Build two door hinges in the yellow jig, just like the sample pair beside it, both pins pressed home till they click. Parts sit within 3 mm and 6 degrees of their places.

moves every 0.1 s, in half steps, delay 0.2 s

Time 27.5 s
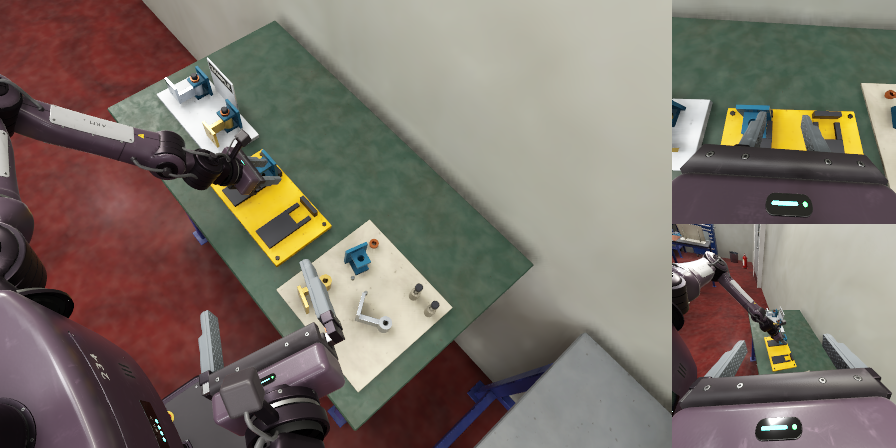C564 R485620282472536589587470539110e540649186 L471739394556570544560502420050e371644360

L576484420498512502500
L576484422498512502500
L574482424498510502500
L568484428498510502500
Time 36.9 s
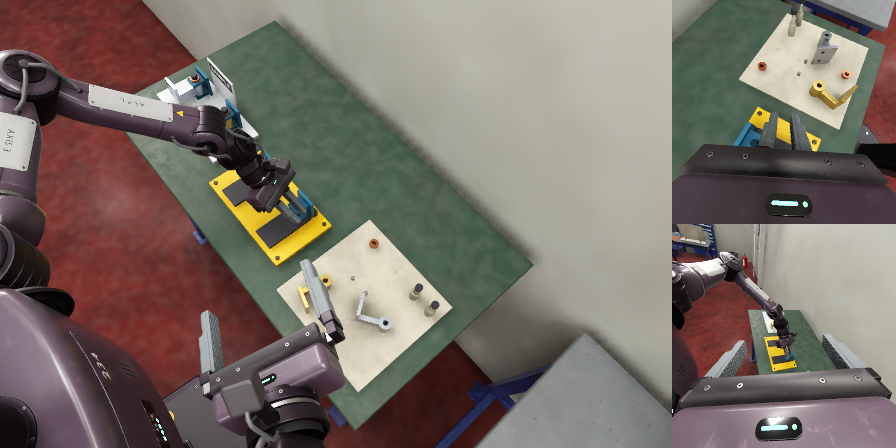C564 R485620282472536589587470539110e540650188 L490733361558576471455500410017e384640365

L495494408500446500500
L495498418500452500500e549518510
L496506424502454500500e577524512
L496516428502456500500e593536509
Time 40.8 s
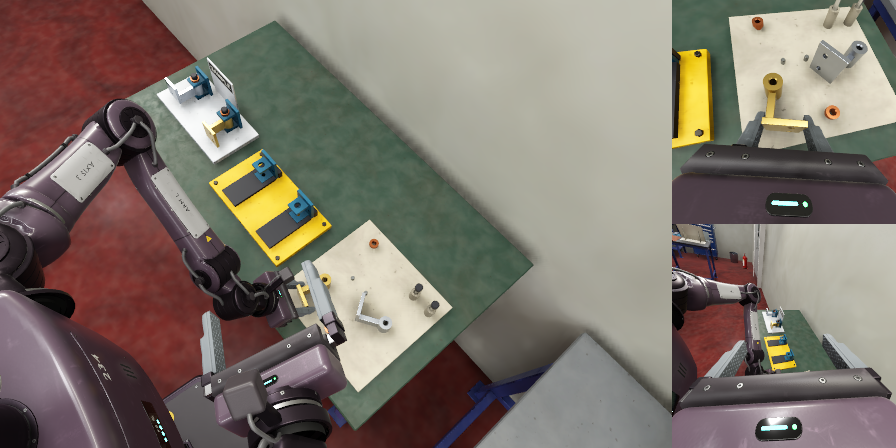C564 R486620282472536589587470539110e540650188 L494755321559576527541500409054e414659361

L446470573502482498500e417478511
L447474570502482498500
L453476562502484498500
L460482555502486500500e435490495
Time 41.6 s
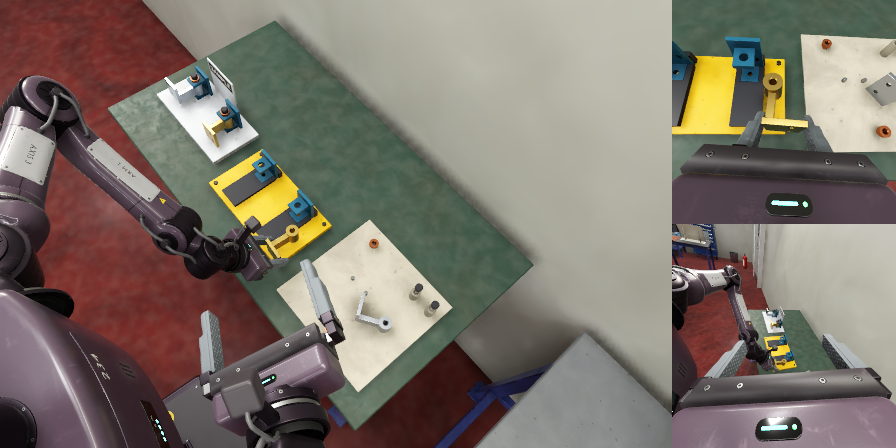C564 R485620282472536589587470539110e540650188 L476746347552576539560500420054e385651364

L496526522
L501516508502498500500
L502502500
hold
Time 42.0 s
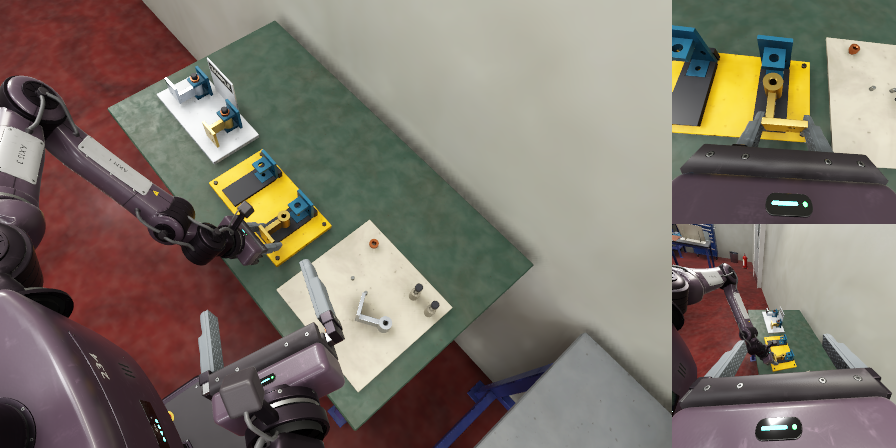C564 R485620282472536589587470539110e540650188 L472750356551575542565499424054e382651363

hold
L504500506
L513504515
L522502518
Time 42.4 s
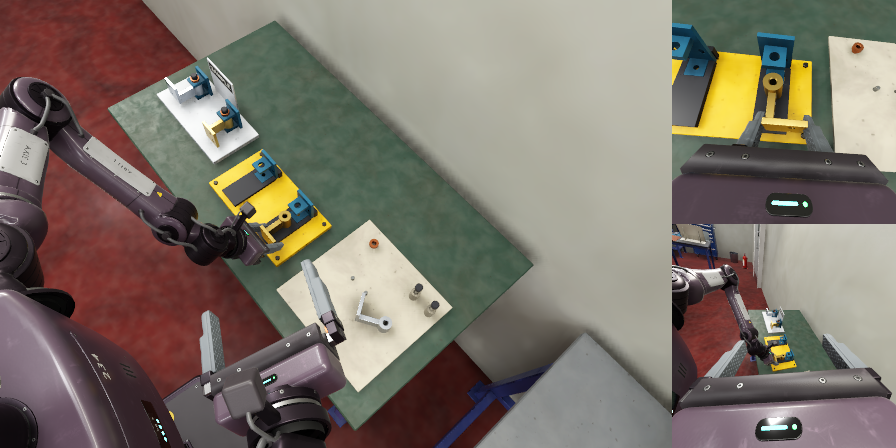C564 R485620282472536589587470539110e540650188 L473751356550575543565500424054e383651363

L526498520
L526496518502502498500
L521498516
L511498509
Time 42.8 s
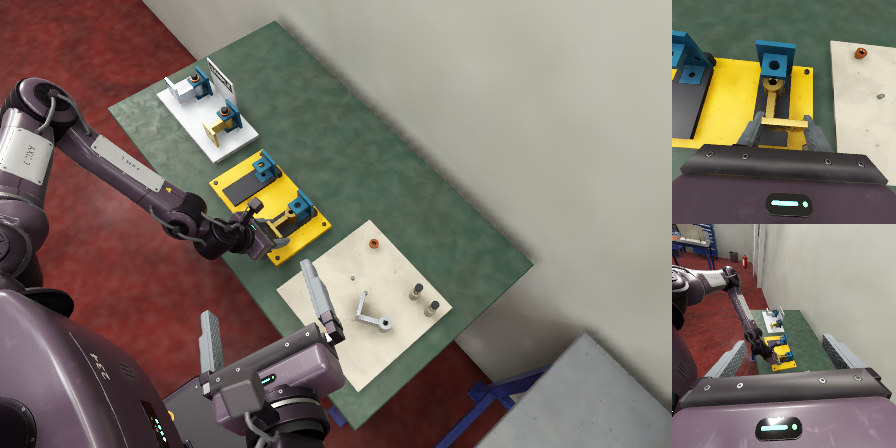C564 R485620282472536589587470539110e540650188 L476752360550575543565500424054e386652363

hold
hold
L498496498
hold
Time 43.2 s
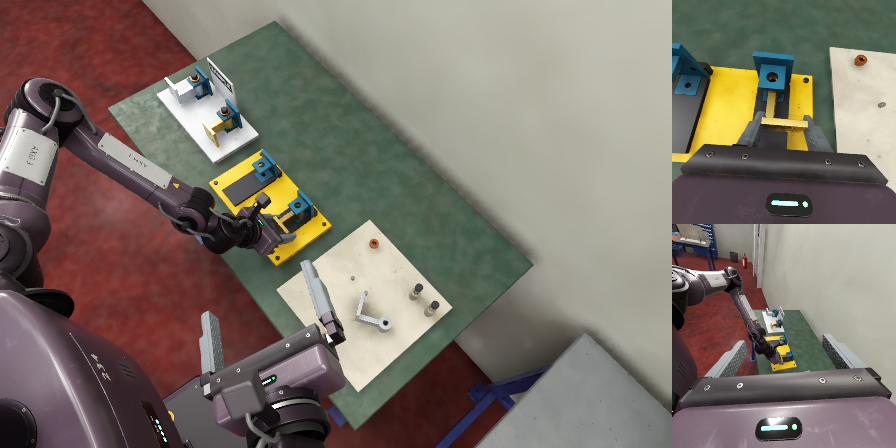C564 R485620282472536589587470539110e540650188 L480752363551575543565500424054e387652364

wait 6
L498498498500500500514
hold
hold
hold
hold
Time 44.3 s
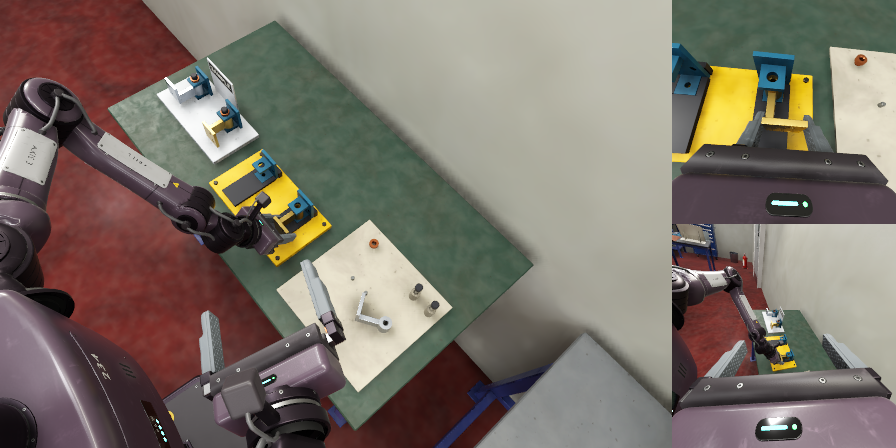C564 R485620282472536589587470539110e540650188 L480752363551575542564499424056e387652364

hold
L498494496
L496476494
L491456491
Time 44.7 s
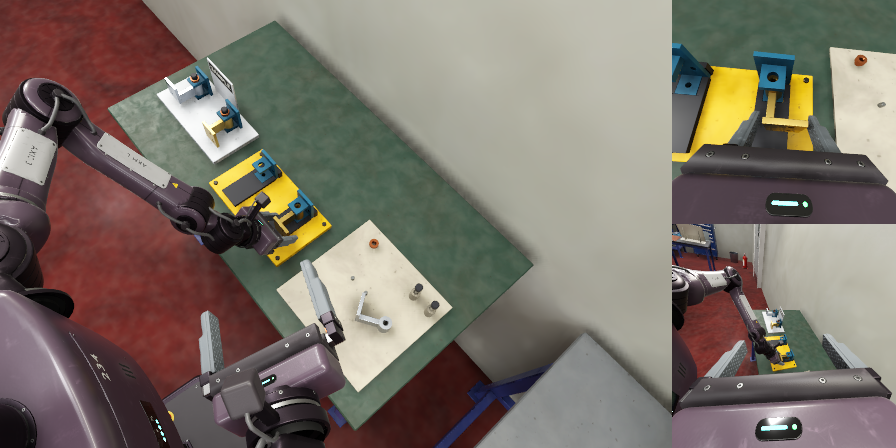C564 R485620282472536589587470539110e540650188 L480752363551575542565499424068e387652364

L491448487
L495450482500504500500
L508464477500510500500
L524482468500518500500
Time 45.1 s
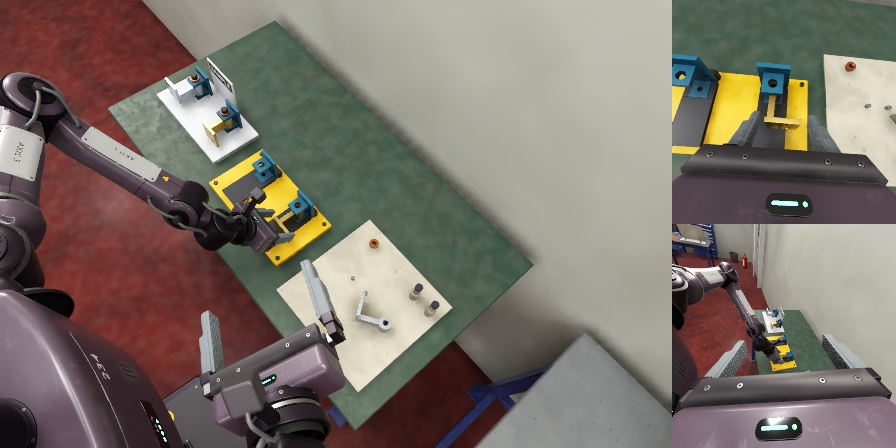C564 R485620282472536589587470539110e540650188 L479745361551575542564499424068e382649363

L541490457502526500500
L554490446502532500503
L559490439500536500500
L559492437500538498500e547500508
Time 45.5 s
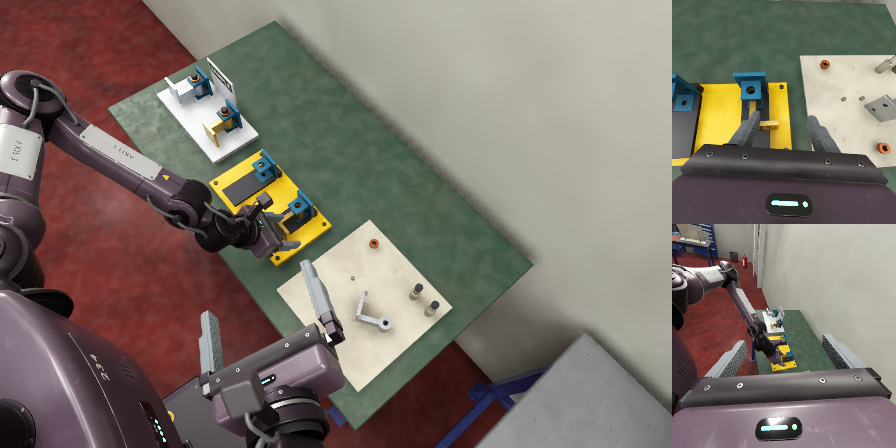C564 R485620282472536589587470539110e540650188 L483739355556575536554500416068e383648364

L557492437500540498500e551498506
L557490437500540500500e552500504
L557490437500538500500e554504502
L555492437500536498500e558502499
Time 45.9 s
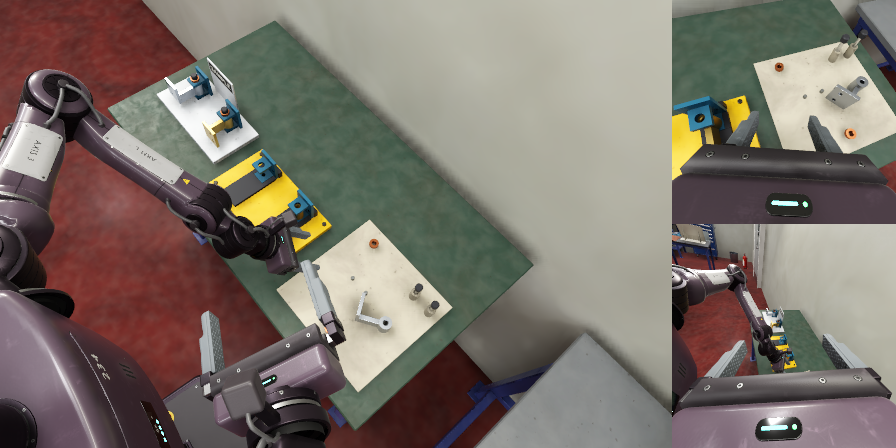C564 R485620282472536589587470539110e540650188 L499737340565574516524500403071e393649365

L548494446500532498500
L542494452500530498500
L539496457500526500500
L539504457500524500500
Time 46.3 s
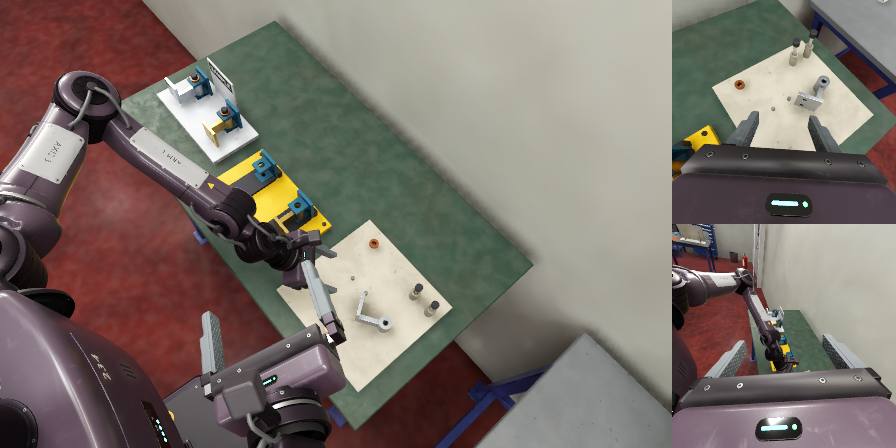C564 R485620282472536589587470539110e540650188 L509736329567574501501500400071e404649365

L539516457500524500500
L539526461500524498500
L530532474500516498500
L515534487
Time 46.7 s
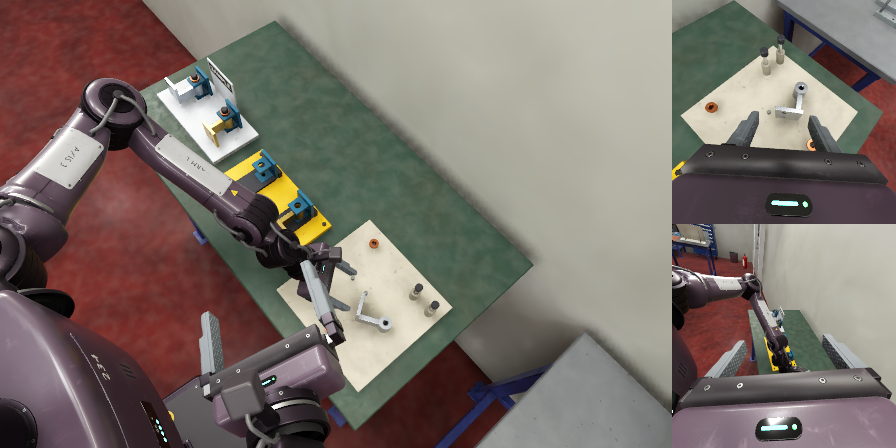C564 R485620282472536589587470539110e540650188 L518738319566574487481500402071e415651364

L505520494500502500500
hold
L496498500
hold
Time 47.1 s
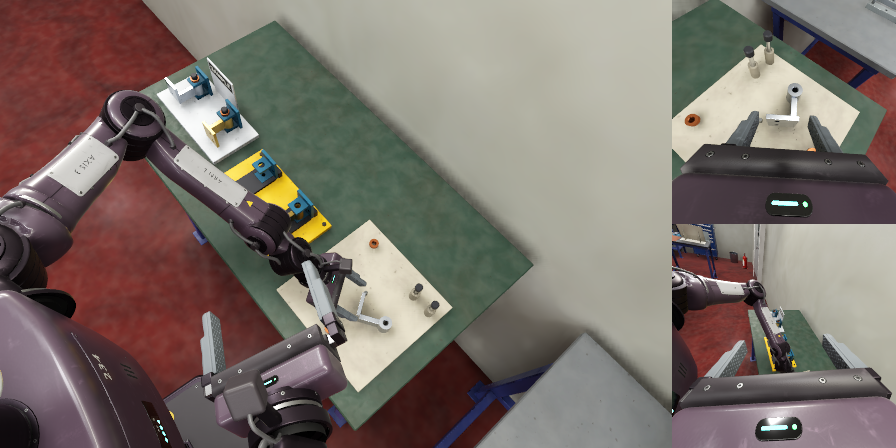C564 R485620282472536589587470539110e540650188 L524745315565574482474500404071e421655361

hold
hold
L498498502
hold
hold
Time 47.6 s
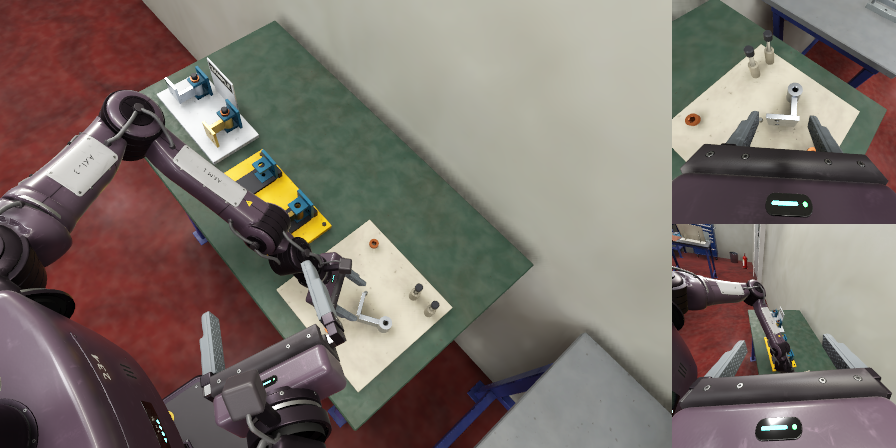C564 R485620282472536589587470539110e540650188 L523744315565574482474500404071e421655361

L500502498
L506514498
L512528495
L516538495
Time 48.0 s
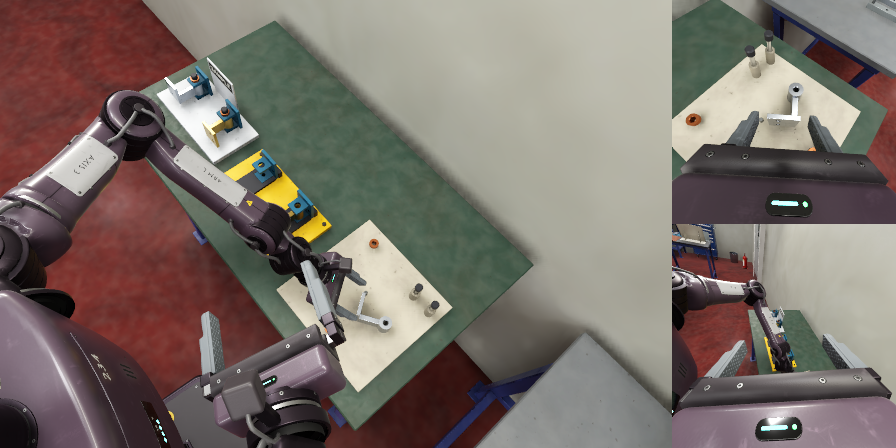C564 R485620282472536589587470539110e540650188 L524745316565574482474500404071e421655361

L516542495
L512536495
L506528496
L502514498
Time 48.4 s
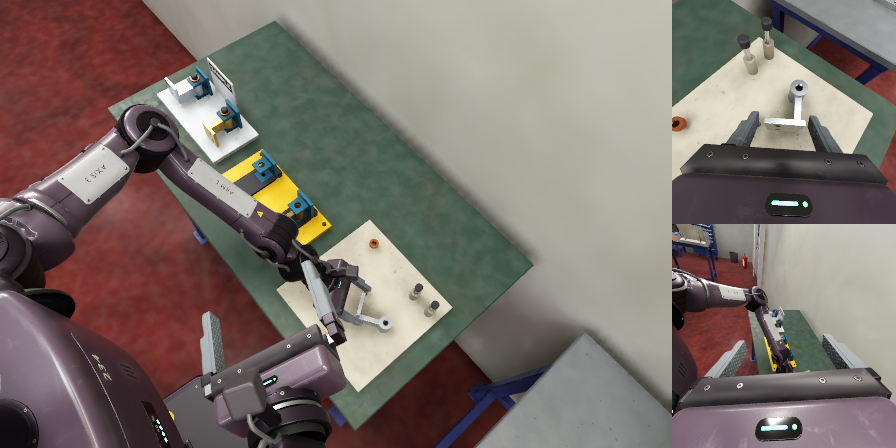C564 R485620282472536589587470539110e540650188 L527753315565574482474500404071e426659358

hold
L498498500
L498498500500500500460
L498498500500500500460
L498498500500500498460
hold
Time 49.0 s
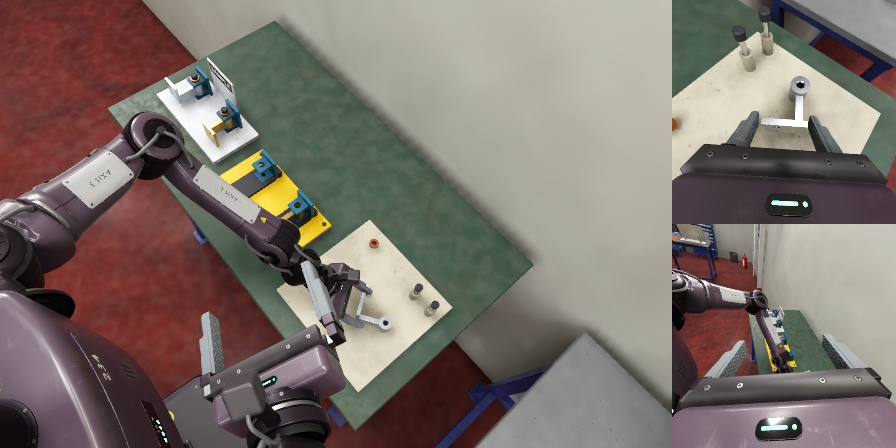C564 R485620282472536589587470539110e540650188 L528757314565574482474500404071e427662357

L496498498500500500500
L498498498
hold
L498498500500500500460
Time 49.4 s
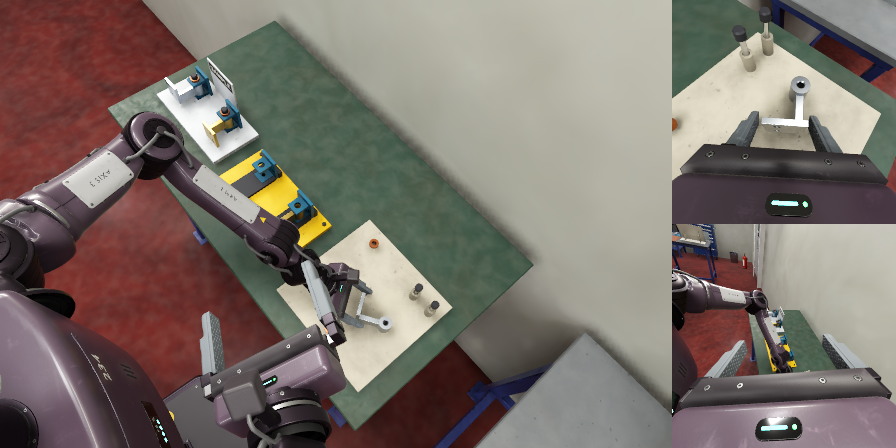C564 R485620282472536589587470539110e540650188 L528757314565573482474500404071e427662357

L498498500500500500460
L498498500500500500490
L498498500500500500490
L498498500500500500490
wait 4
L498474500e502482506
L496448502
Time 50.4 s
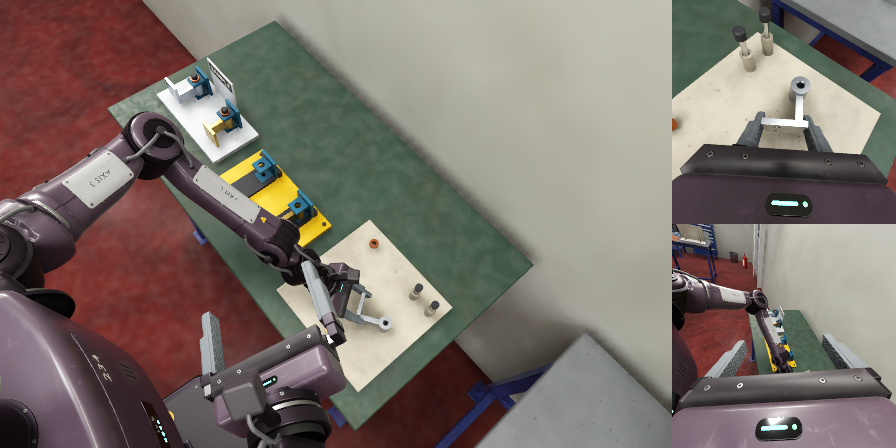C564 R485620282472536589587470539110e540650188 L528757314565573482473500404054e427662357

L491418507500496498500
L473406518500492498500
L455410534498486498500
L438430549498482498500
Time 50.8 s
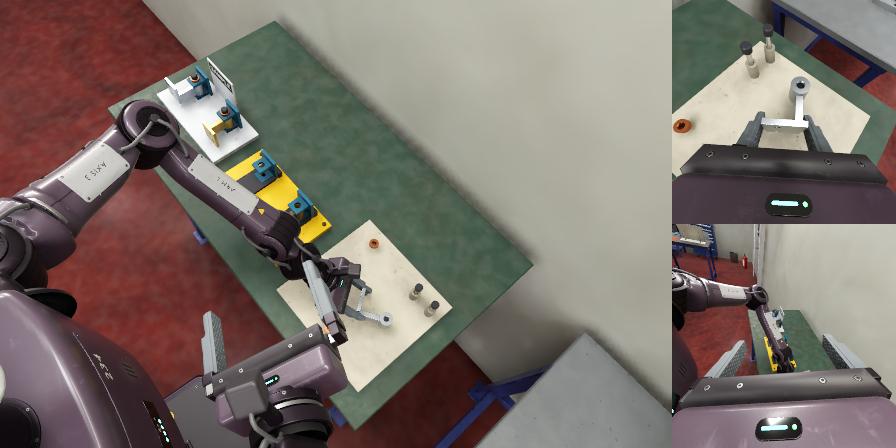C564 R486620282472536589587470539110e540650189 L528750315565574483474500403054e425656359

L425456562500478498500
L417476569500474498500e409480511
L413490569500474498500e408484503
L413494571500474498500
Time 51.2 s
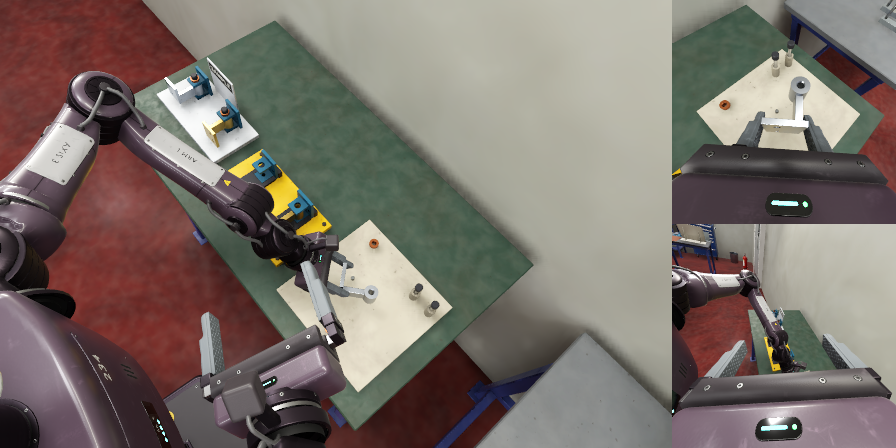C564 R485620282472536589587470539110e540650188 L517733324567574490485500401054e408648365

L411498569500474498500
L411496569500474498500
L413496569500472498500
L413496567500472500500
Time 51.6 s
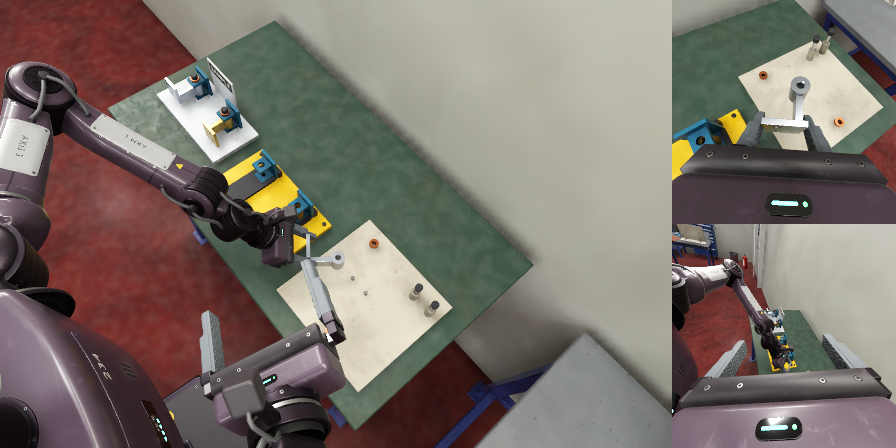C564 R485620282472536589587470539110e540650188 L496732341567574505508500400054e386645365

L411496567500474500500
L413494569500474498500
L413496569500474498500
L413496567500474498500
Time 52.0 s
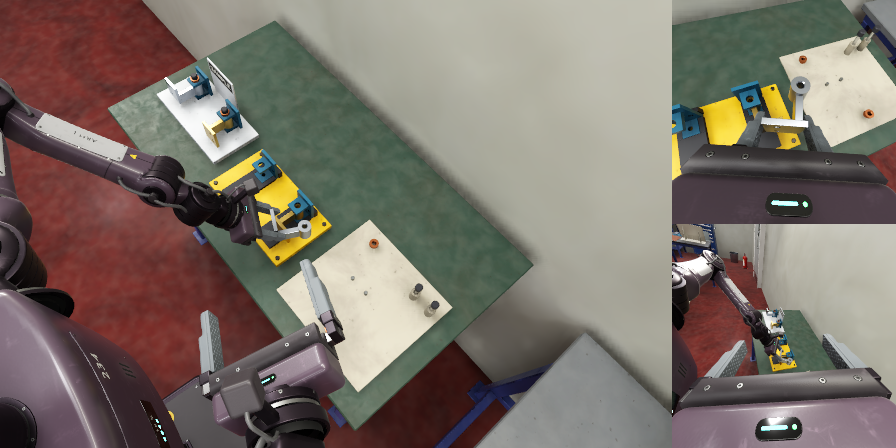C564 R485620282472536589587470539110e540650188 L479732355565574517526500403054e365642358

L413496567502474500500
L415498565502474500500e451488460
L423506566502476498500e463494469
L433518562500478498500e483496485
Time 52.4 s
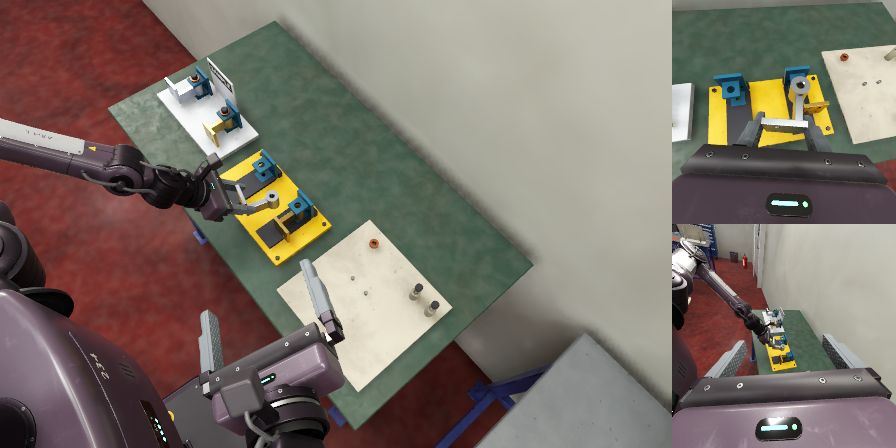C564 R485620282472536589587470539110e540650188 L459732371561574530544500410054e351638348

L450534554500482500500e505500508
L467546545502486500500e524508520
L485552533502490498500
L496552522
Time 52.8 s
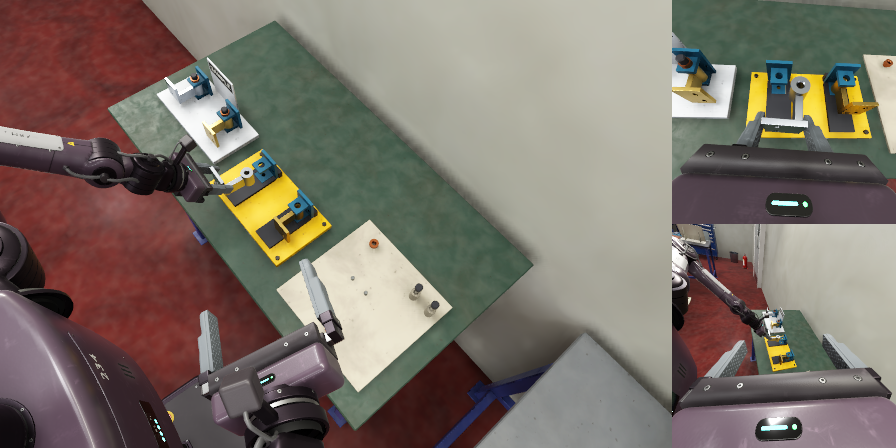C564 R485620282472536589587470539110e540650189 L442737387554574541560500420054e347637344

L505544512
L508534505
L506516500500498500500
hold
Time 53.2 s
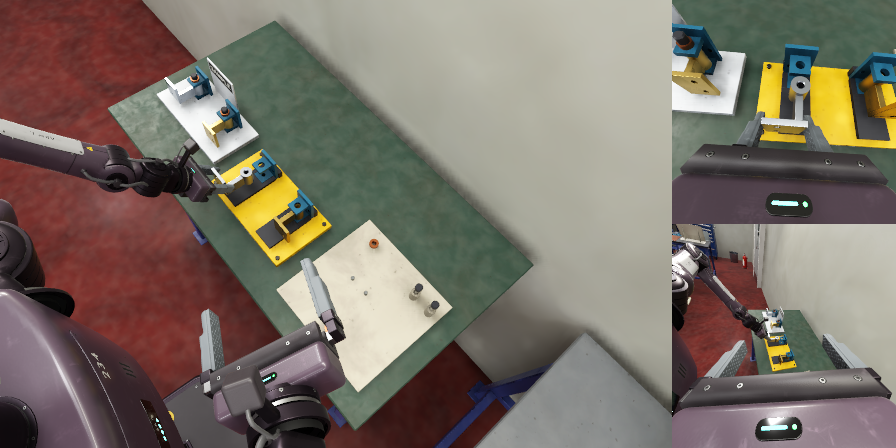C564 R485620282472536589587470539110e540650189 L441749393552573543564500423054e355640351

hold
L498494496
L500496498502500498500
L508500505
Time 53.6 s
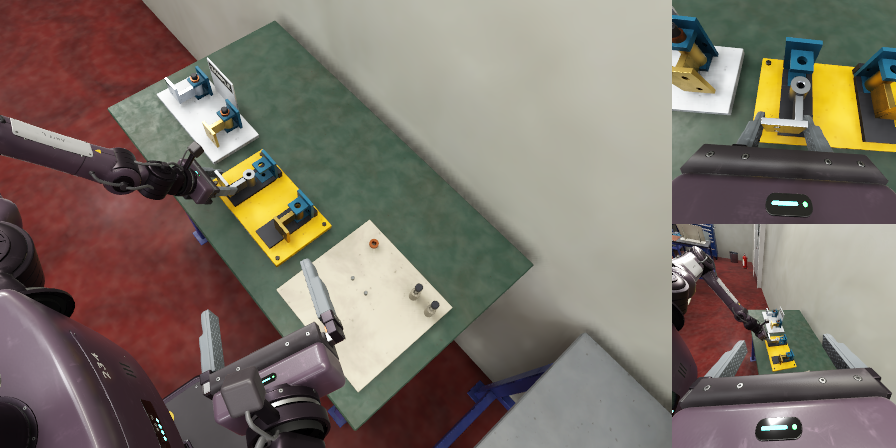C564 R485620282472536589587470539110e540650188 L442752394551574544565500424054e357642353

L517502513502502498500
L524500518
L526498518
L523496516
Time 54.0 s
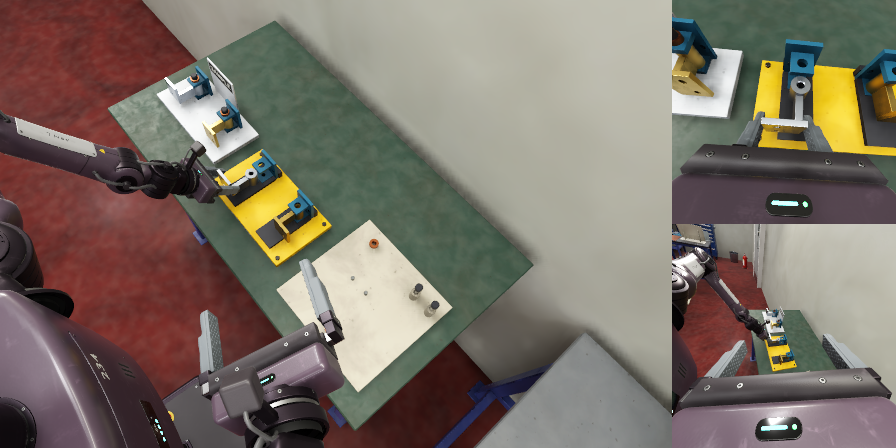C564 R485620282472536589587470539110e540650189 L443752396552573544564500423054e359643354

L519498515
L511498509
hold
L500500498
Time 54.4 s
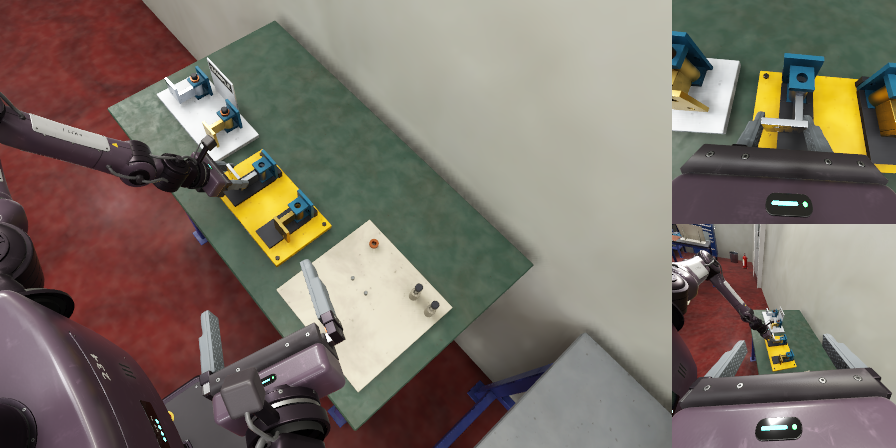C564 R485620282472536589587470539110e540650189 L449753400552573544564500423054e363644357

hold
L500496498
hold
hold
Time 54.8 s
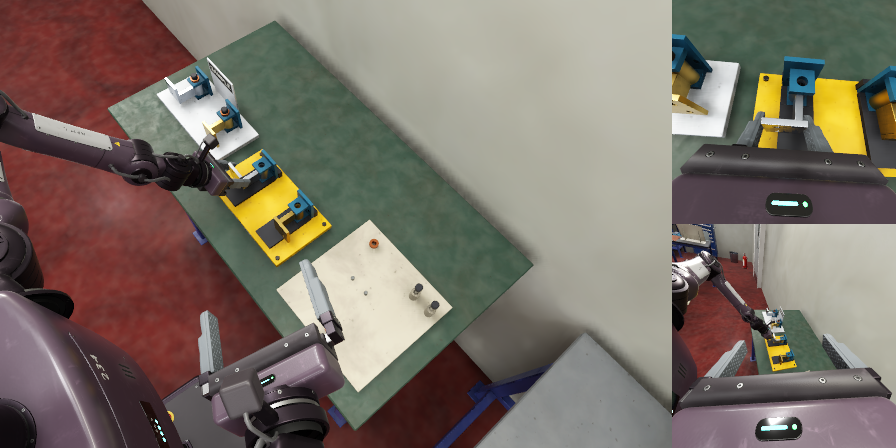C564 R485620282472536589587470539110e540650189 L449753400552573544564500423054e364644357

hold
L500498498500500500514
hold
hold
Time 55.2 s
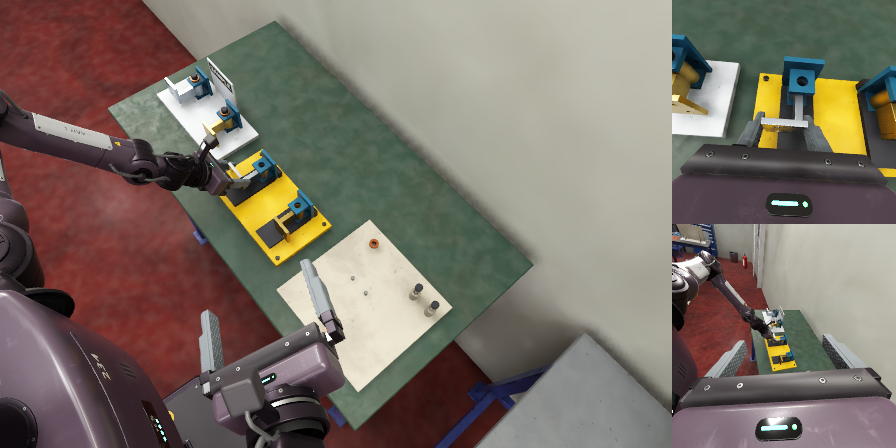C564 R485620282472536589587470539110e540650189 L449753400552573544564500423054e364644357

hold
hold
hold
L498496496
